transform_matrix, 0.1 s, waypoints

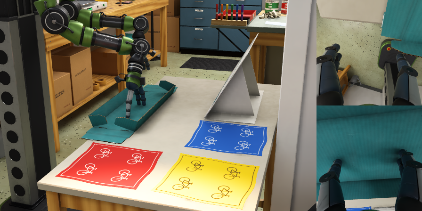R 476 -95 16, 0 1 -100, 0 100 1, 126, tips 0 -75 145, 12 74 147, -12 74 147. L 356 284 47, 0 23 -97, 0 -97 -23, 126, tips 0 75 146, 12 -74 147, -12 -74 147. Base. Camera 1119 -1645 621, -31 89 -34, 95 33 -1
right matrix: -1.000 -0.003 0.000 0.476 -0.003 1.000 0.006 -0.095 0.000 0.006 -1.000 0.016; gripper: 0.126; thumb: 0.000 -0.075 0.145; index: 0.012 0.074 0.147; middle: -0.012 0.074 0.147
left matrix: 1.000 0.001 -0.004 0.356 0.002 -0.974 0.227 0.284 -0.003 -0.227 -0.974 0.047; gripper: 0.126; thumb: 0.000 0.075 0.146; index: 0.012 -0.074 0.147; middle: -0.012 -0.074 0.147
base: 0.000 0.000 0.000

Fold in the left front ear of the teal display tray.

right matrix: -1.000 -0.005 -0.003 0.475 -0.005 1.000 0.008 -0.096 0.003 0.008 -1.000 0.011; gripper: 0.118; thumb: 0.000 -0.071 0.147; index: 0.012 0.070 0.148; middle: -0.012 0.069 0.148
left matrix: 1.000 0.002 -0.003 0.357 0.002 -0.974 0.226 0.284 -0.003 -0.226 -0.974 0.047; thumb: 0.000 0.074 0.145; middle: -0.012 -0.073 0.146
